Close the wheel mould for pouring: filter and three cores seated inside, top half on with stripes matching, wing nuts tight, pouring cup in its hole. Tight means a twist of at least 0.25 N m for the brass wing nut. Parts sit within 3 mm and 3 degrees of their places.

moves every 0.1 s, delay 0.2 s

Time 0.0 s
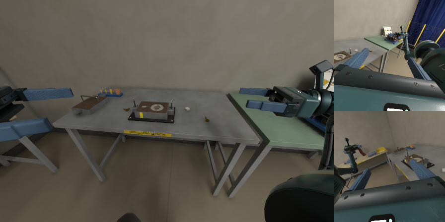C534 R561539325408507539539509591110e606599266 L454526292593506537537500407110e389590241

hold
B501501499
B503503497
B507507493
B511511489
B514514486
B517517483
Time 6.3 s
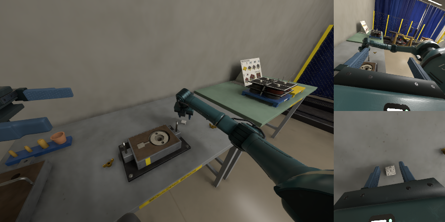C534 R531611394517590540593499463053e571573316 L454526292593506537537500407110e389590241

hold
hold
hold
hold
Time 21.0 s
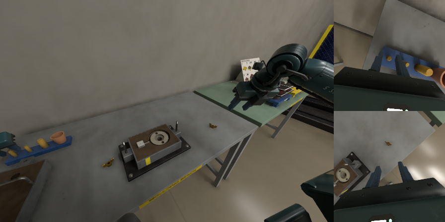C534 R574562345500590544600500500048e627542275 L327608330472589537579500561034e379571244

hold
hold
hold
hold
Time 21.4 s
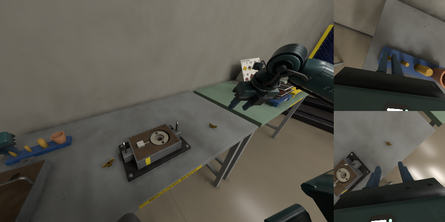C534 R574562345500590544600500500048e627542275 L327608330472589537579500561012e379571244

L500500500500500500496
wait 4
L501487500e501498502
L503474500
L511468501500502500500
L520468502500505500500
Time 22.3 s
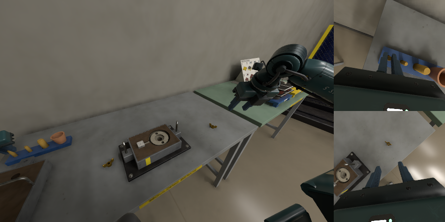C534 R574562345500590544600500500048e627542275 L328602330472588537579500561012e379570244

L532469503500507500500
L542473503500507500500
L550482504500509499500
L553490504499511499500
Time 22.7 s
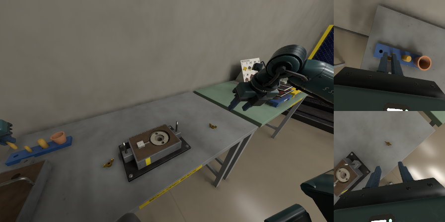C534 R574562345500590544600500500048e627542275 L341590331474588540584500554012e377569242

L555495504499511499500
L555499504500511499500e505511502
L556501505500511500500e507513504
L556501505500510500500
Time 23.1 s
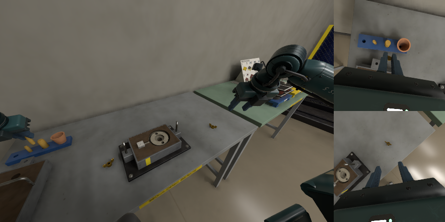C534 R574562345500590544600500500048e627542275 L367587332482588543592500538012e378573240

L555501504499509499500
L555501504499510499500
L555501504500510499500
L555501504500509499500
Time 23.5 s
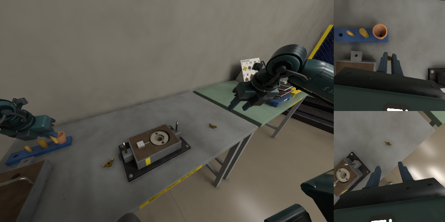C534 R574562345500590544600500500048e627542275 L388587334487588545596500526012e381576244

L555500504500509500500
L555500504500509500500
L555500504500509499500e513500519
L555500504500510499500e513498520
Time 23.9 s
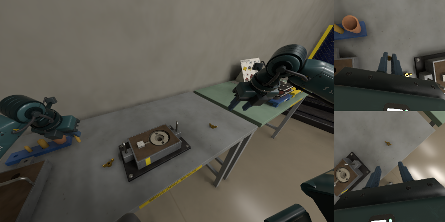C534 R574562345500590544600500500048e627542275 L412587335494588547599500513012e387579251

L554500504500510500500e516499522
L554501504500509500500e514494522
L555500504500509499500e517493523
L555500503500509499500
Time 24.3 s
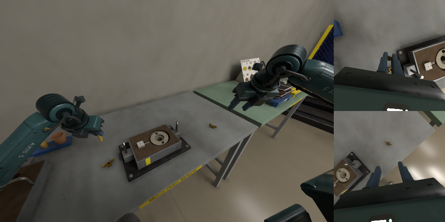C534 R574562345500590544600500500048e627542275 L435587337500588547600501499012e393578260

L555500503500509499500
L554500504500510500500
L554500504500510500500
L555499504500510499500
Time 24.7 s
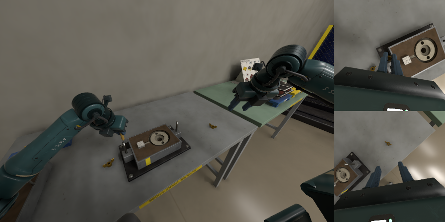C534 R574562345500590544600500500048e627542275 L459587338507588546599500485012e404577271

L555500503500512499500
L554501503500513500500
L552502503500510500500e535499515
L547504503500505499500
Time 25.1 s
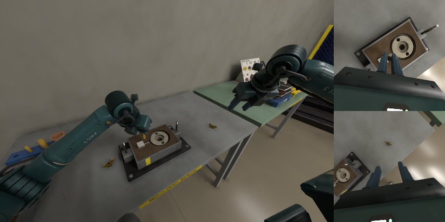C534 R574562345500590544600500500048e627542275 L483587339514589544595501468012e418575279

L533512502500502499500
L518517501501502500500
L506513500
hold
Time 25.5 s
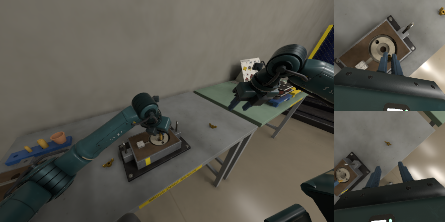C534 R574562345500590544600500500048e627542275 L498592340517589543593501463012e428576282

hold
hold
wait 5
L500502500
L500505501
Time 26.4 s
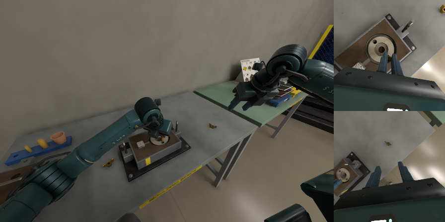C534 R574562345500590544600500500048e627542275 L498593340517588544593501462012e428577282

L500506501
L500506500
L500507500
L500509500
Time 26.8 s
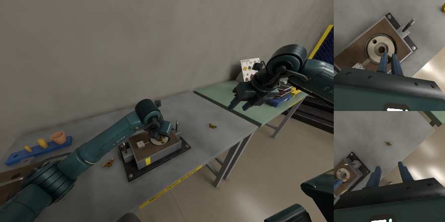C534 R574562345500590544600500500048e627542275 L498595340517588544593501462012e428578281

L500510500
L500510499
L500509499
L500509500
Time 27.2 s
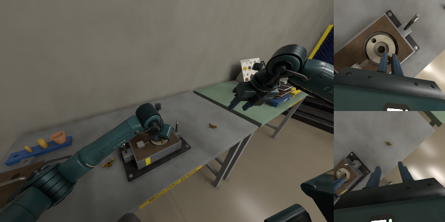C534 R574562345500590544600500500048e627542275 L498599340517588544593501462012e428580280

hold
L500502500
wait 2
L500501500499500500519
hold
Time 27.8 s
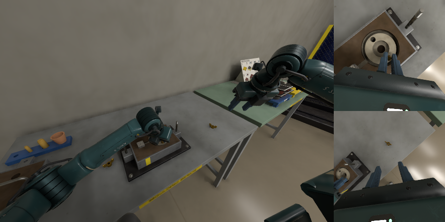C534 R574562345500590544600500500048e627542275 L498601340517588544593501462012e427581280

L500501500
hold
hold
hold
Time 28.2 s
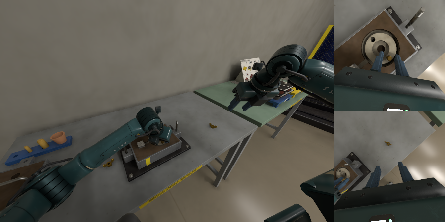C534 R574562345500590544600500500048e627542275 L498602340517589543593500462031e428581280

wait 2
L498487500
L494476500
L478477500500498500500
L460485499500495501500
L448491499500493500500e467502486
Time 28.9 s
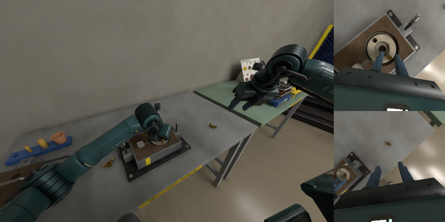C534 R574562345500590544600500500048e627542275 L494594340516589543593501463031e425578281

L444496498500492500500
L443499498500492501500
L443500498500491501500
L443500498500491500500
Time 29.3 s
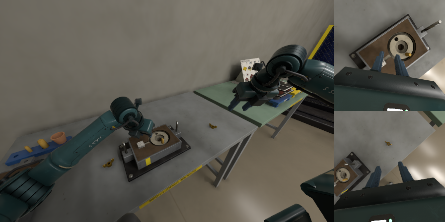C534 R574563345500590544600500500048e627542275 L474592340512588545596501473031e410578274

L443500498500491500500
L444500498500492500500
L444500499500492501500
L443500498500492501500
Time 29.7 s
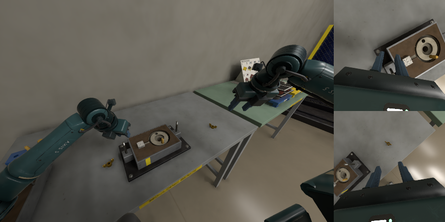C534 R574563345500590544600500500048e627542275 L449592339506588546599500486031e396578263

L443500498500492500500e479498476
L443500498500492500500
L444500498500492500500
L444500498500492501500
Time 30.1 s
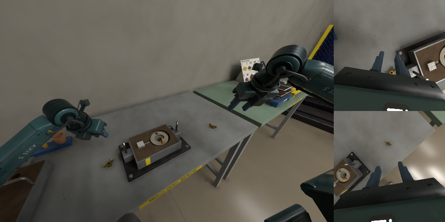C534 R574562345500590544600500500048e627542275 L421592338500588547600500499031e386576253

L443500498500492501500
L443499498500491500500
L443500498500491500500
L443500498501492500500
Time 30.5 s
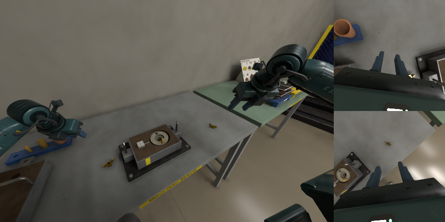C534 R574562345500590544600500500048e627542275 L399592338495588547600501510031e380573244

L443499498501492501500
L444499498500492501500
L444499498500491500500
L443501498500490500500
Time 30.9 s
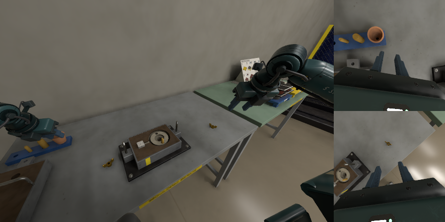C534 R574562345500590544600500500048e627542275 L375592337489588546598500522031e377569240

L443502498500490501500
L446504498501492501500
L451507498501494500500
L466515499
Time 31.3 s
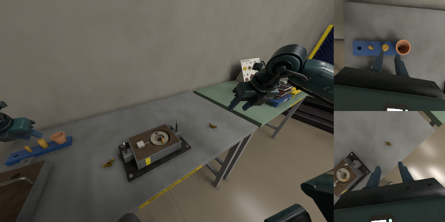C534 R574562345500590544600500500048e627542275 L350592336484588544594500535031e376566242

L484520500500499501500
L495515500500499501500
hold
hold
